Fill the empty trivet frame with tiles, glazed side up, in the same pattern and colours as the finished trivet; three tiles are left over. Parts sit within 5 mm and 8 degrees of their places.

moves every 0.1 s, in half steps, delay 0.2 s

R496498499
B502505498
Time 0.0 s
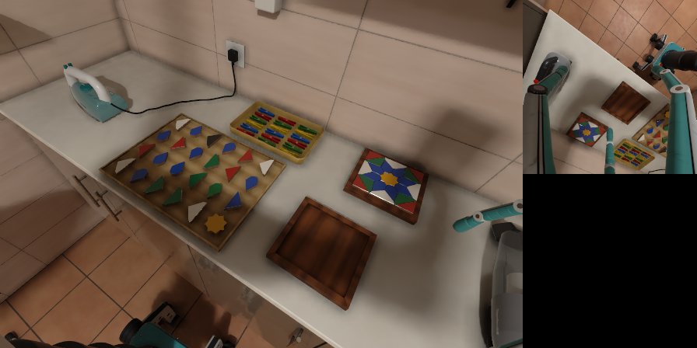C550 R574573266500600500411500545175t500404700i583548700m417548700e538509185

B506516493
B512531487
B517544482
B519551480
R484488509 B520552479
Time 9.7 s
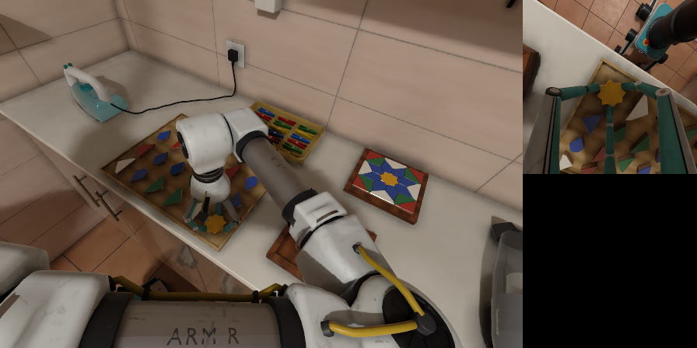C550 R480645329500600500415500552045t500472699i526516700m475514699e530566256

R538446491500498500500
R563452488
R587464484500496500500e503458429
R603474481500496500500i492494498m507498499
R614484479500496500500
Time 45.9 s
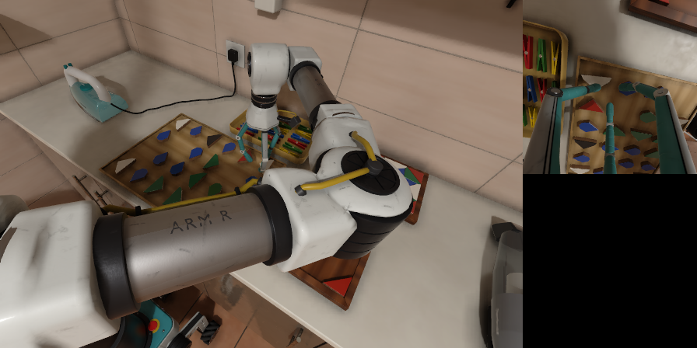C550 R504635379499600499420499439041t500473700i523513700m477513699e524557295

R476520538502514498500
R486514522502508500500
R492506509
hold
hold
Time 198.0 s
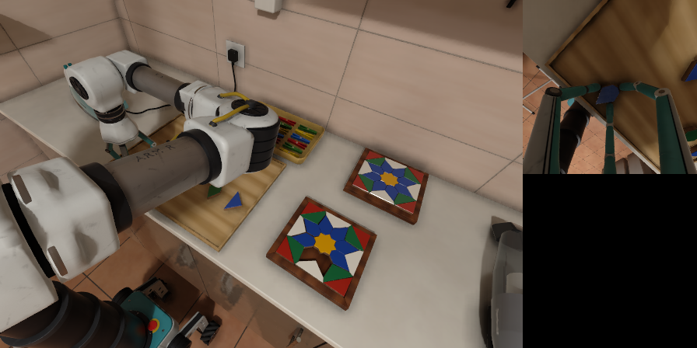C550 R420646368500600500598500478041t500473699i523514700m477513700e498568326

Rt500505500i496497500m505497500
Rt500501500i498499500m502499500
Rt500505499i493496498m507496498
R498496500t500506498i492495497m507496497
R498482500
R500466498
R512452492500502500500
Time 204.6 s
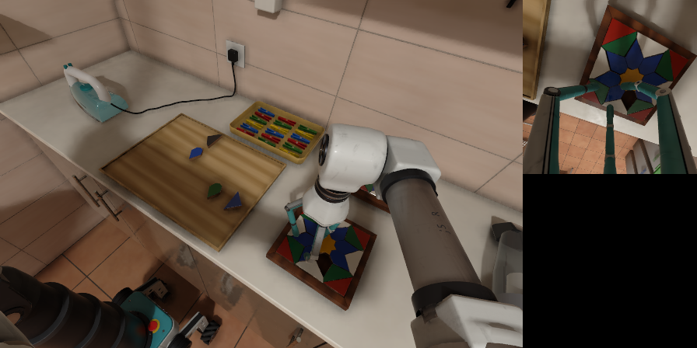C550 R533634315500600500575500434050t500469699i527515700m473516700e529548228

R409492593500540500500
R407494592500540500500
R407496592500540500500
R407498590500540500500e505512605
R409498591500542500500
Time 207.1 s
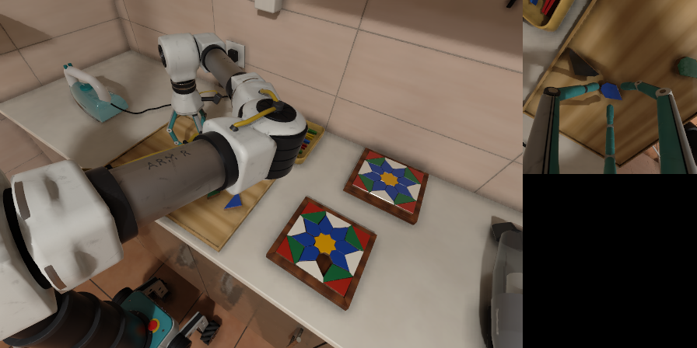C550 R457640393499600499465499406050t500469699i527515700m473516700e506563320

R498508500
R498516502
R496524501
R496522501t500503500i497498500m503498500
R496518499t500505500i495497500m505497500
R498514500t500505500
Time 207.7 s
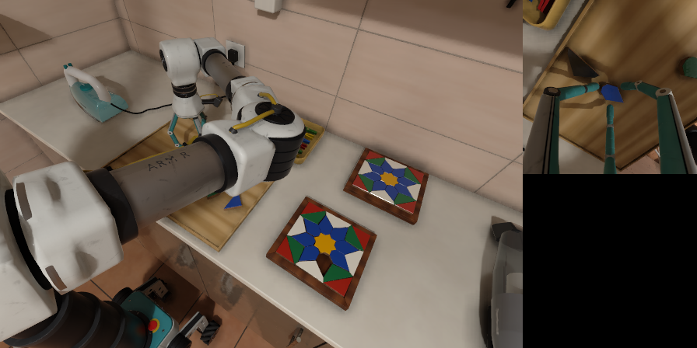C550 R457644394499600499465499406046t500471699i525515700m474515700e505564320

Rt500505500i495497500m505497500
Rt500505500i495497500m505497500
Rt500505500i495497500m505497500
Rt500502499i496497498m504497498
Rt500505498i492495497m508495497
R496496499
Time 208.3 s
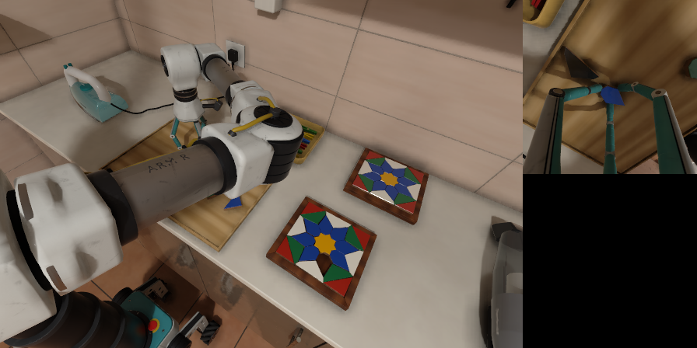C550 R457646394499600499465499406035t500476699i521511700m479512700e505565320

R496482499i492496498m507497498
R496464497
R509450487502498498500
R521444474
R543450455500496500500
R559458438498494500500
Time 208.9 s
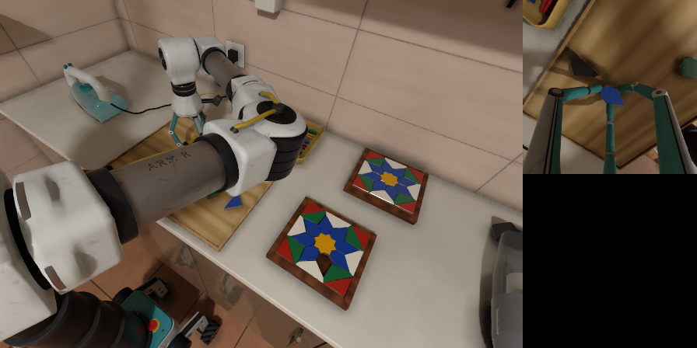C550 R459638391500600500466500406035t500476699i521512700m479512699e508562318

R576470421498492500500
R585478408500492500500
R592488401500490500500
R594494402498490500500
R596496402498490500500
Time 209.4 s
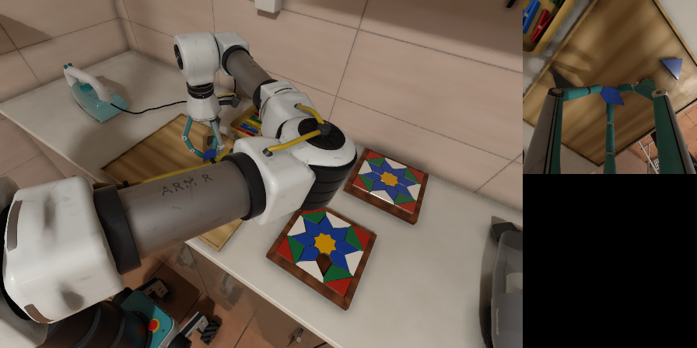C550 R475633375500600501471501404035t500476699i521512700m479512699e521558299

R596496404498490500500
R596496404498490500500
R594496404498490500500
R592496401498492500500
R592498401498492500500e514480372
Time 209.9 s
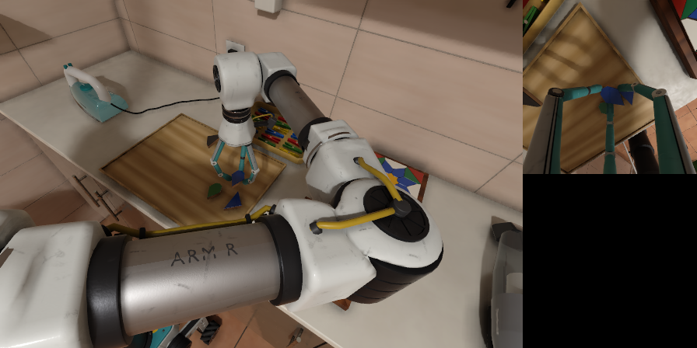C550 R497632354500600500479500402035t500476699i521512700m479512699e531556272

R592498401498492500500e507476375
R594498402498490500500
R594498402500490500500
R594498400500490500500
R596500400500490500500
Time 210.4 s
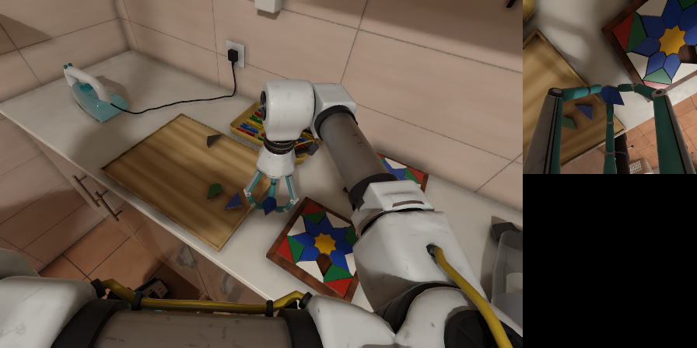C550 R518633333500600500485500401035t500476699i521512700m479512699e532552245

R594504402498490500500
R588510411498492500500
R578514419500494498500
R561516434500494498500
R547514448
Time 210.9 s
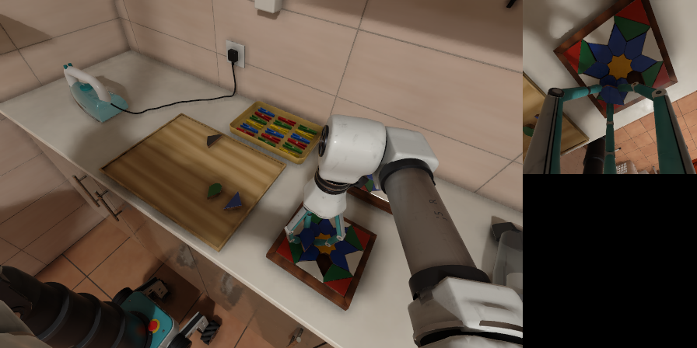C550 R539635312499600499492499400035t500476699i520512700m479512699e528549225

R529512467
R516508481500498500500i493495498
hold
R501500496
hold
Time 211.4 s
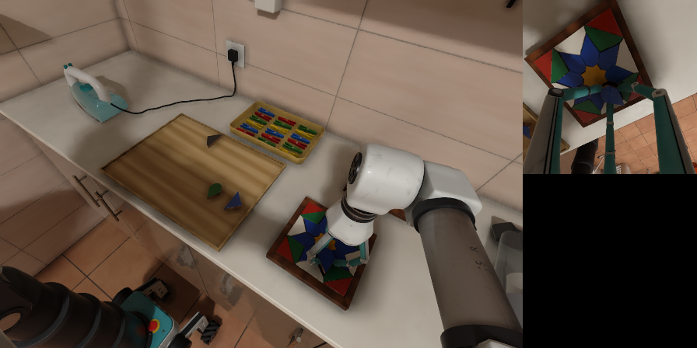C550 R546638305499600500495500400035t500476699i521512700m480512699e526548220

hold
hold
R496502499
R496506501
R496510501
R496510501
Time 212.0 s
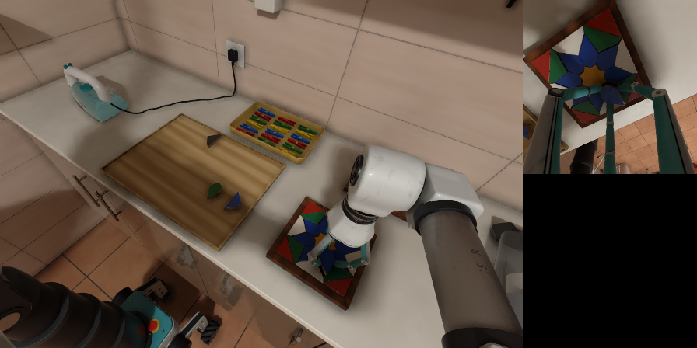C550 R546638305499600500495500400035t500476699i521512700m480512699e526548220

R496508499
R496506497
R496504497
hold
hold
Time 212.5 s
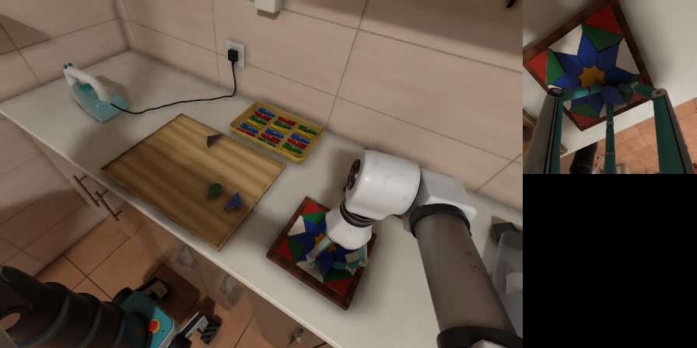C550 R546641305499600500495500400035t500476699i521512699m480512699e526548220

Rt500504499i495496498m505497498
R496496499t500501500i498499500m502499500
Rt500499500i500501500m499500500
R496494499t500499500i501501500m499501500
R498490500t500498500i502501500m498501500
R498484502t500498500i502501500m498502500
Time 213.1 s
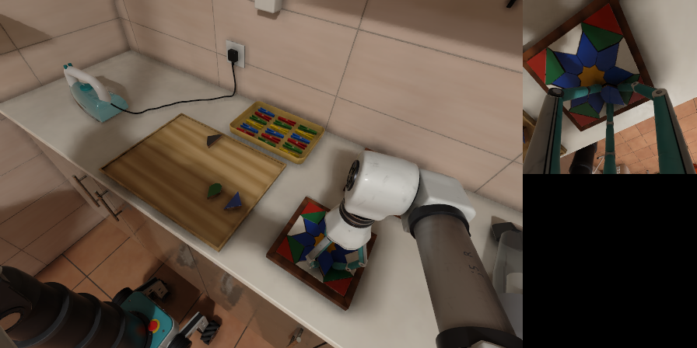C550 R546641305500600500495500400037t500475699i521512700m479512700e526548220

R498480502t500496500i503502500m497502500
R496480499t500497500i503502500m497502500
R498486500
hold
hold
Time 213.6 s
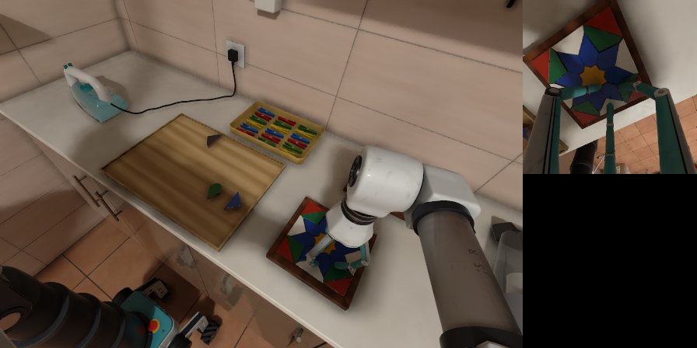C550 R546638305500600500495500400046t500471699i525515700m475515700e526548219

hold
hold
R496482499
R498464502t500497500i502501500m497501500
R504438509t500491500i507504500m493504500
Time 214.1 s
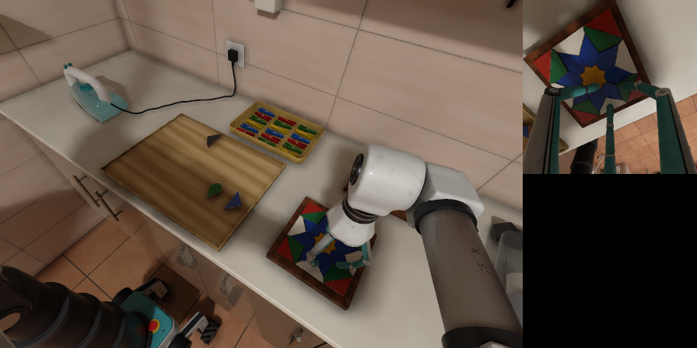C550 R546637305499600500495500400047t500471699i526515700m474515700e526548220

R516420521t500497500i502501500m498501500
R529408538t500495500i505503500m495503500
R541406553t500492500i508504500m492504500e521490553
R546406560t500486500i513507500m487507500
R548410560t500483500i515509500m485508500
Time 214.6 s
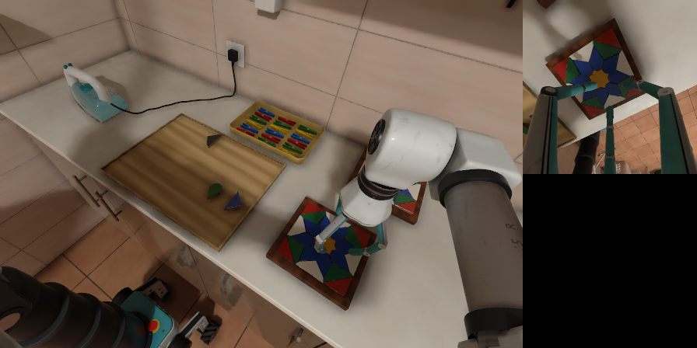C550 R552619312499600500495500400068t500459699i535520700m465520700e528546224

R541418553t500483500i515509500m485509500
R534430545t500484500i514509500m486508500
R522446533
R514462521
R505478507
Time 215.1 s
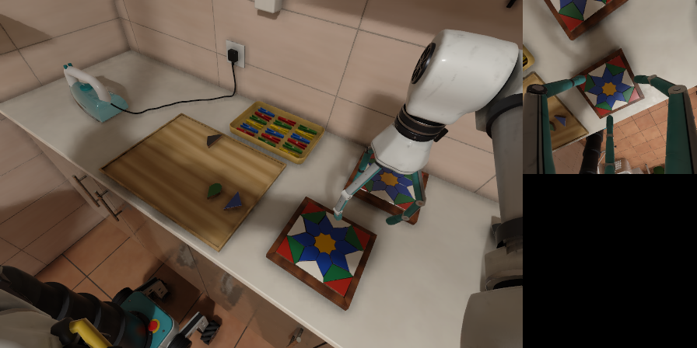C550 R560604322499600500495500400114t500436699i555532700m445531700e532544238

R502488502
hold
hold
hold
hold
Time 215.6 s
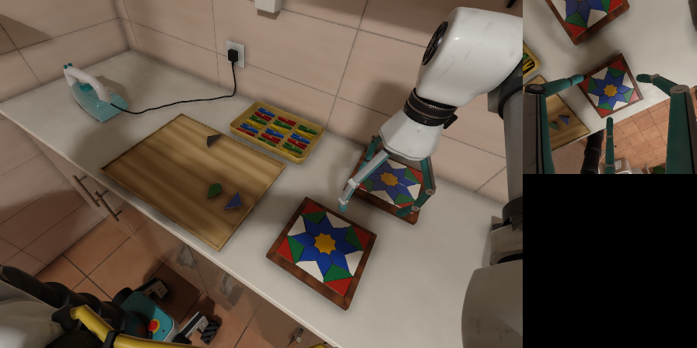C550 R562602323499600500495500400116t500435699i556533700m444532700e532543240

hold
hold
hold
hold
hold
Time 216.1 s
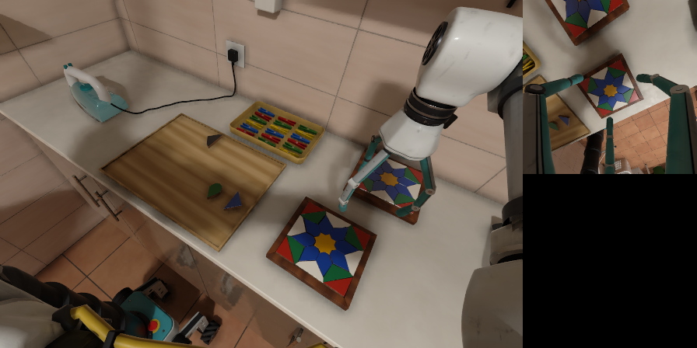C550 R562602323499600500495500400116t500435699i556533700m444532700e532543240

done
